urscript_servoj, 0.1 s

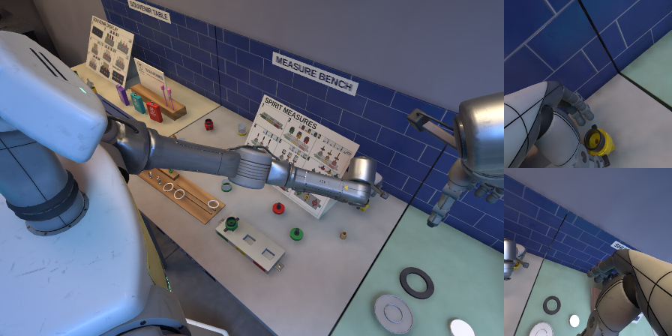R joints 77 63 -36 105 -109 99 -129, 600 -207 500, 0 0 -100, 100 0 0, 104, tips 9 -10 133, 25 112 135, 7 113 135, -11 113 131. L joints 61 4 -52 32 19 -55 64, 843 66 59, -1 0 -100, -97 -25 1, 55, tips 13 -15 134, 26 -86 136, 7 -86 135, -11 -43 71. Torso joints 871. Base. Camera 152 -301 892, 35 60 -72, 87 -50 1
servoj([1.3362, 1.1075, -0.6272, 1.8398, -1.9097, 1.7310, -2.2543]) # right
rq_move(0) # right
set_thumb([0.009, -0.010, 0.133]) # right
set_index([0.025, 0.112, 0.135]) # right
set_middle([0.007, 0.113, 0.135]) # right
set_ring([-0.011, 0.113, 0.131]) # right
servoj([1.0623, 0.0694, -0.9121, 0.5605, 0.3285, -0.9576, 1.1206]) # left
rq_move(121) # left
set_thumb([0.013, -0.015, 0.134]) # left
set_index([0.026, -0.086, 0.136]) # left
set_middle([0.007, -0.086, 0.135]) # left
set_ring([-0.011, -0.043, 0.071]) # left
set_torso([0.871])
set_base([0.000, 0.000, 0.0000])

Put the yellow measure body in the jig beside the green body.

servoj([1.3368, 1.1068, -0.6273, 1.8401, -1.9095, 1.7315, -2.2535]) # right
servoj([1.0673, 0.0500, -0.9232, 0.5045, 0.3307, -0.9164, 1.1242]) # left
rq_move(120) # left
set_base([0.000, 0.000, -0.0005])
